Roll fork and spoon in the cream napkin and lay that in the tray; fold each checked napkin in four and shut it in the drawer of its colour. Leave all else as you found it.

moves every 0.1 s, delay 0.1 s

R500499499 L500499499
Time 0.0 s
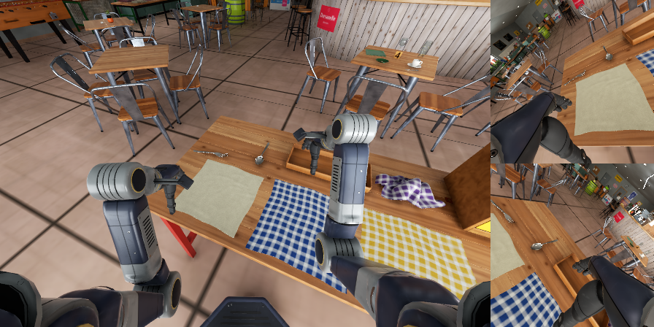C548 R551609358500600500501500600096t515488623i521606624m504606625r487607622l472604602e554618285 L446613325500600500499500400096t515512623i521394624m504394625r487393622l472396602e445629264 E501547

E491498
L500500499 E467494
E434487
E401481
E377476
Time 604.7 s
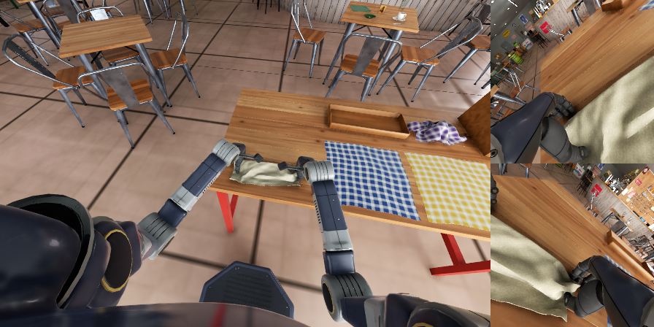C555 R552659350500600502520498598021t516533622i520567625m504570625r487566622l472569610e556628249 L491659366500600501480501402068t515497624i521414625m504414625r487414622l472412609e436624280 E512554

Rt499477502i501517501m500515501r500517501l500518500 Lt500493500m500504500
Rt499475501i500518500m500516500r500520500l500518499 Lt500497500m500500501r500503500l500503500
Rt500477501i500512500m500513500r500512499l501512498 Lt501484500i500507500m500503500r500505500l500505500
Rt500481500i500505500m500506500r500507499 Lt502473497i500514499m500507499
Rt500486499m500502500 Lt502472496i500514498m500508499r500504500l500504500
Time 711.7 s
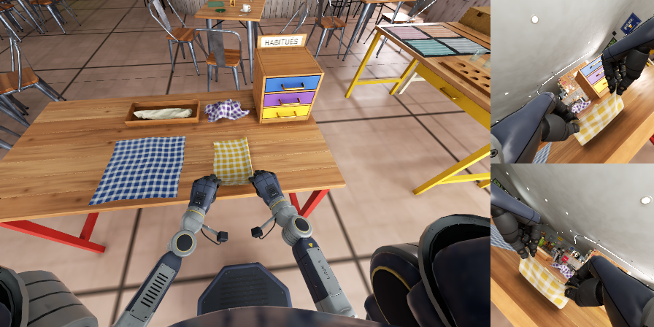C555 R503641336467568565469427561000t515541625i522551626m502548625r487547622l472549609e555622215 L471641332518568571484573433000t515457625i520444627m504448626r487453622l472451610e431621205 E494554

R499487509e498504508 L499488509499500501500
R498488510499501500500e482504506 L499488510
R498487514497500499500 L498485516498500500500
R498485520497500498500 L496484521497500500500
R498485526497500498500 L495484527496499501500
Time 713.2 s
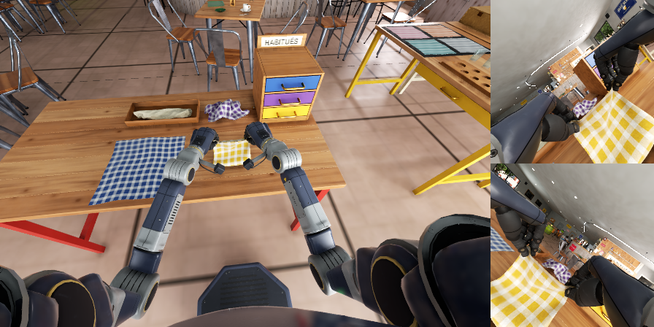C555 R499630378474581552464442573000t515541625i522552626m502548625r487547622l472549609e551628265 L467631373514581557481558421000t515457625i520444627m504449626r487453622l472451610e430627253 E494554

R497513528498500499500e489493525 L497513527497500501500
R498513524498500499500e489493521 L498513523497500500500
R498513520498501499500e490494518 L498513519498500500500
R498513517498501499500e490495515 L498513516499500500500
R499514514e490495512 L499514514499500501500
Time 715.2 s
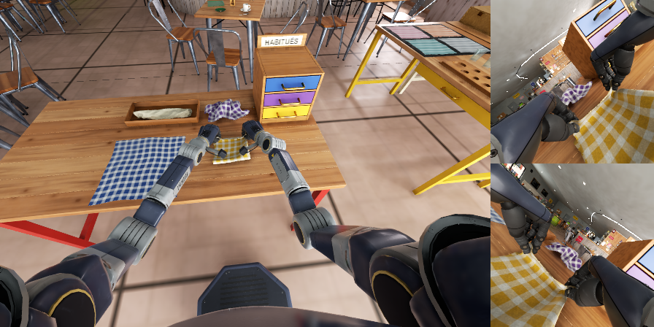C555 R496653401478587545461450577000t515541625i522552626m502548625r487547622l472549609e543620285 L464653396512587548480550416000t515457625i520444627m504449626r487453622l472451610e426617275 E494554

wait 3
R500498499 L501498498
hold
hold
R500499498 L500500498
R500500497 L500501497
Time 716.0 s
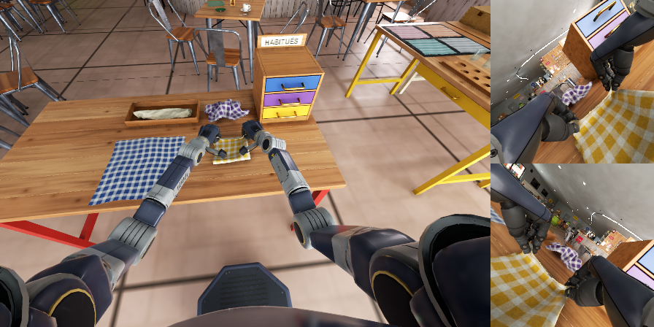C555 R496652401478587545461450577000t515541625i522552626m502548625r487547622l472549609e543620285 L464652395512587549480550416000t515457625i520444627m504449626r487453622l472451610e426617275 E494554

R501502496 L501502496
R501503495 L501503496
R501504494 L501503495
R501503494 L500503496
R500502496t504533484 L500502497
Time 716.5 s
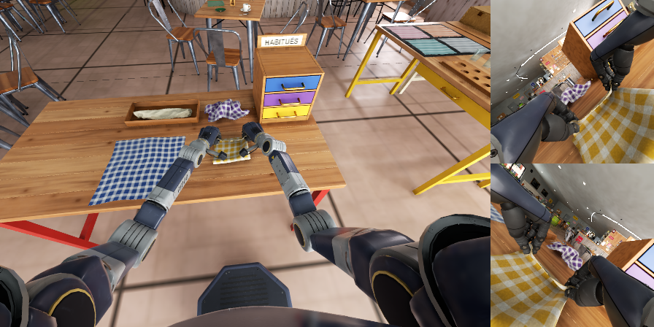C555 R496654399478587545461450577000t515541625i522552626m502548625r487547622l472549609e543621282 L464654394512587549480550416000t515457625i520444627m504449626r487453622l472451610e427618273 E494554

Rt503524489i498486494m502496497r500503500l500503500 Lt502477489i499517493m500506496r500497500l500497500
Rt501507496i499498498m502504499r500508500l499507500 L500499499t501494496i500504498m500498498r500492500l499493500
Rt500495499i499506499m501510500r500512500l501508500 Lt500507499i501498498m500493499r500489500l500491500
Rt500492500i499509500m501510500r500511500l500509500 Lt500509500i501497499m500493500r500489500l500491500
Rt500491501i499506499m501509501r500506500 Lt500509500i501497498m500494500r500494500
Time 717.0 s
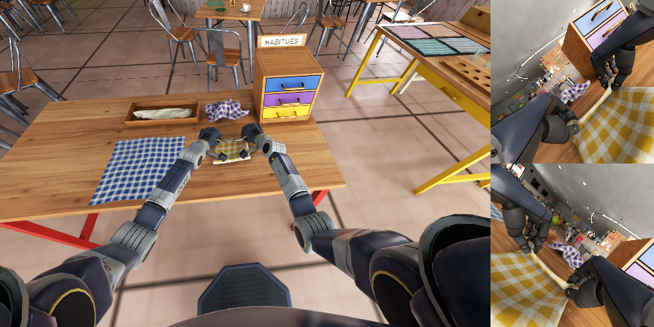C555 R496655399478587545461450577000t515541624i521556626m504554625r487556622l472556609e543621282 L464654393512587549480550416000t515459624i521444626m504444625r487445622l472444610e427619273 E494554

Rt500495501i500502500m501504501l500504500 Lt500505500i500498500m500498500l501496500
Rt500499500m500501500 Lt500501500
Rt500496500i500503500m500503500r500504500l501505500 Lt500504500i500495500m500496500r500496500l500495500
R500498500 L500498500i500496500
R500497500m500503500r500504500l500504500 Lt500504500i500496500m500496500r500495500l500496500
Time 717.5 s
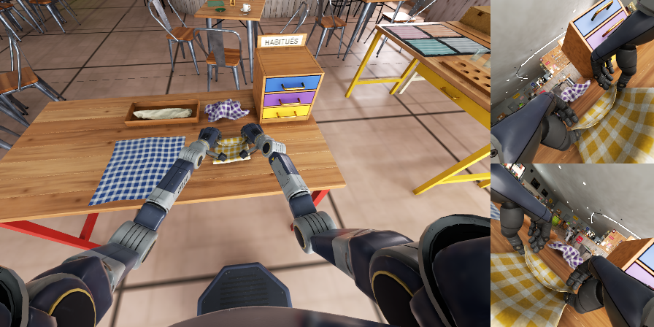C555 R496655399478587545461450577014t515532624i521561625m504561625r487561622l473563609e543621282 L464654393512587549480550416014t515468624i521439625m504439625r487439622l472436610e427618273 E494554

R500497500t500494500i500506500m500506500r500506500l500506500 L500497500t500506500i500494500m500494500r500494500l500494500
R500496500t500497500i500503500m500504500r500504500l500503500 L500497500t500504500
R501496500t500492500i500508500m500508500r500508500l500508500 L500496500t500508500i500492500m500492500r500492500l500492500
R501495499t500497500i500503500m500503500r500503500l500503500 L500496499t500504500i500496500m500496500r500496500l500496500
R501494499t500494500i500505500m500505500r500505500l500506500 L500494499t500505500i500496500m500496500r500496500l500496500
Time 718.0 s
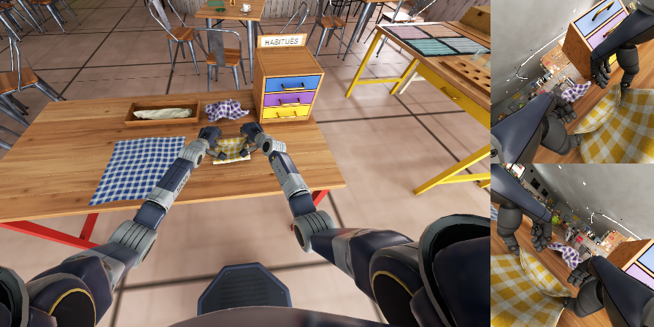C555 R496653399478587545461450577029t515525625i521569625m504569625r487570622l473572609e543621283 L464653394512587549480550416030t515476624i521430625m504430625r487430622l472428610e427618273 E494554

R500494498t500497500l500502500 L500493498t500503500i500497500m500497500r500497500l500497500
R501492498t500497500i500503500m500503500r500503500l500503500 L499492498
R503490498t500498500i500502500m500502500l500502500 L498491497t500502500
R503488498 L498489497
R504488497t500498500i500501500m500501500r500501500 L498489497i500499500m500499500l500499500
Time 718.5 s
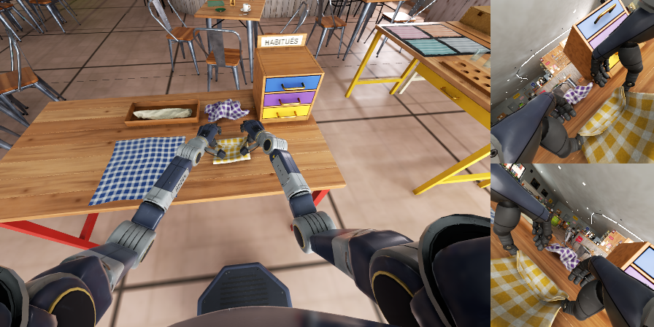C555 R497649399478587545461450577037t515521624i521573625m504573625r487574622l472576609e543622282 L464649393512587549480550416038t515480624i521426625m504426625r487426622l472424610e425618273 E494554

R503487497 L498487497
R504487497i500501500m500501500r500502500l500501500 L498487496t500501500m500499500r500499500
R504487495500501500500i500501500r500501500 L497487494
R505487492t500499500i500502500m500501500r500501500l500502500 L496486492500499500500t500502500i500499500m500499500r500498500l500499500
R505485489500502500500i500501500m500501500 L496484488500498500500
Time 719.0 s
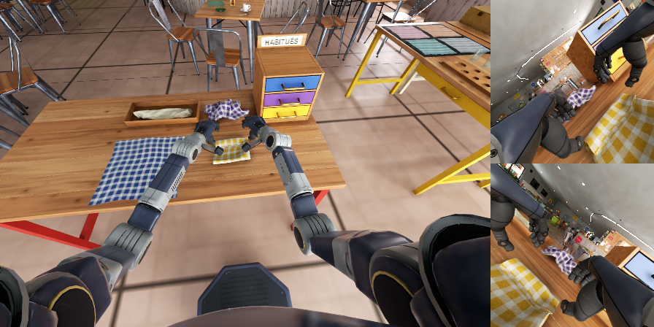C555 R499643397478587545462450578040t515519624i521574625m504575625r487575622l472577610e543623280 L462643391511587549480550416040t515481624i521426625m504425625r487425622l472423610e424619271 E494554

R507484488500503500500t500498500i500501500m500501500r500501500 L496484486500497500500i500498500m500499500l500498500
R507485486500503500500i500501500m500501500 L496484485500497500500i500499500m500499500
R506485487500503500500m500501500r500502500l500501500 L496485485500497500500t500501500i500499500m500499500r500499500
R506487489i500501500m500501500e496503493 L497488487500497500500m500499500
R505491492500501501500e491502494 L498491491
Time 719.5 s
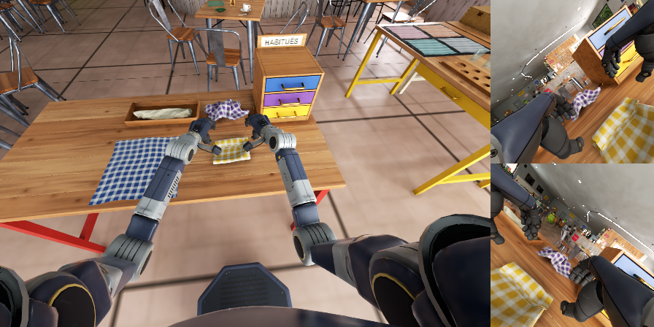C555 R503635391480587546466450580044t515517624i521576625m504576626r487577622l472579610e542625275 L460635384509587549485550415043t515482624i521424625m504424625r487423622l472421610e426622265 E494554

R503496495e493501496 L499495495500499500500
Re497500499
hold
hold
hold
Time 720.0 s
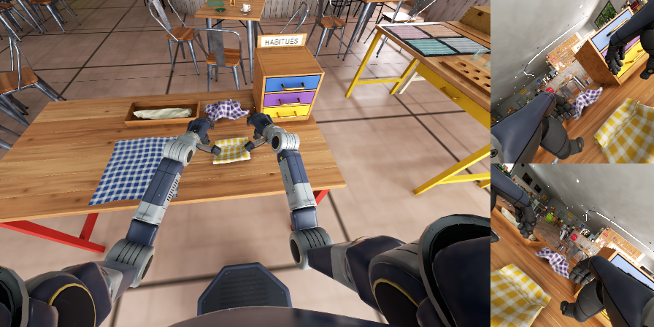C555 R504633390480586546467450580044t515517624i521577625m504577626r487578622l472579610e540625273 L459633383508587549486550415044t514483624i521424625m504423625r487423622l472421610e426623264 E494554

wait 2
R499497499501499500500 L500499499
R496495498503498501500
R493492497505497502500
R491489496507495502500
R489485496509494502500
R488483495510495503500e499501495
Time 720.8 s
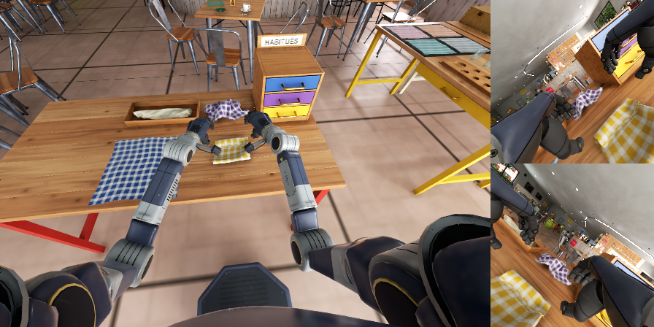C555 R500629389475582552463442573044t515517624i521577625m504577626r487578622l472579610e541626272 L459633383508587549486550415044t514483624i521424625m504423625r487423622l472421610e426623264 E494554

R488479495512495504500e499502493
R489476494514496505500e501502493
R493474494515498506500e503503492
R495473493515499506500e503503492
R500472493515501506500e503502492
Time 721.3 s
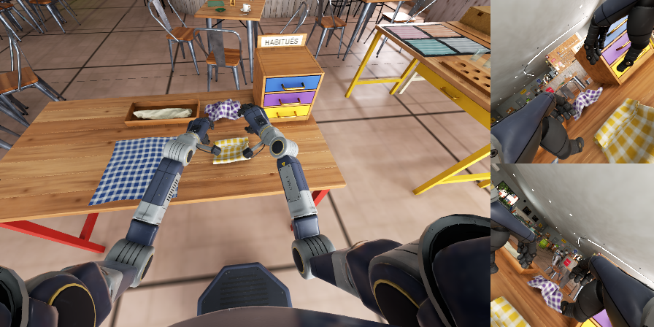C555 R494616387464564568465423554044t515517624i521577625m504577626r487578622l472579610e542627267 L459633383508587549486550415044t514483624i521424625m504423625r487423622l472421610e426623264 E494554

R504474493514504506500e503502490
R509476494513507506500e503502490
R513480494510509506500e503503490
R516485494507510506500e504502490
R519491494504511505500
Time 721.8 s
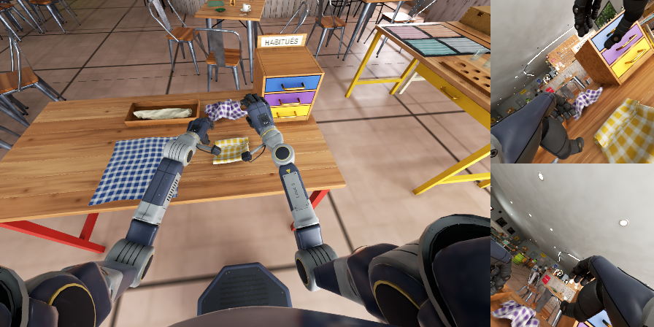C555 R499603385467543584479410538044t515517624i521577625m504577626r487578622l472579610e544629261 L459633383508587549486550415044t514483624i521424625m504423625r487423622l472421610e426623264 E494554

R521497495501512503500
R520503494498512503500
R519510494495511502500
R516514493492510500500
R513519492489508499500
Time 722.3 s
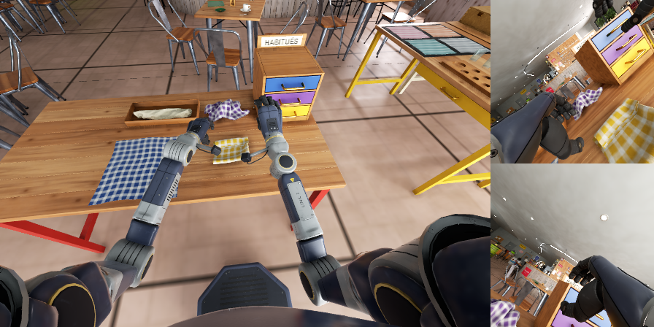C555 R510605382484544588493410543044t515517624i521577625m504577626r487578622l472579610e546630255 L459633383508587549486550415044t514483624i521424625m504423625r487423622l472421610e426623264 E494554

R509522490489506499500
R507522489489504499500
R503521489489502499500
R501520490489501498500
R499517490491500498500
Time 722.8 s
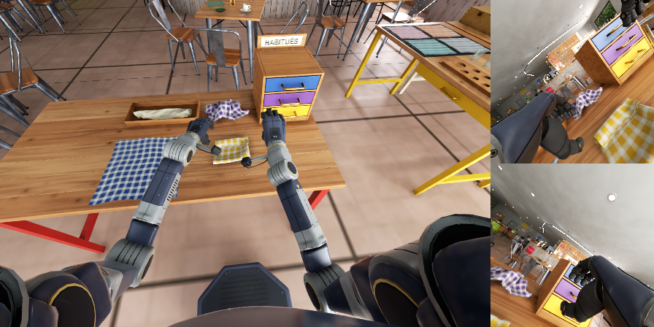C555 R514618377492562578495421562044t515517624i521577625m504577626r487578622l472579610e548630251 L459633383508587549486550415044t514483624i521424625m504423625r487423622l472421610e426623264 E494554

R499514491492499499500
R498511492494499499500
R498507494496499499500
R499504496
hold
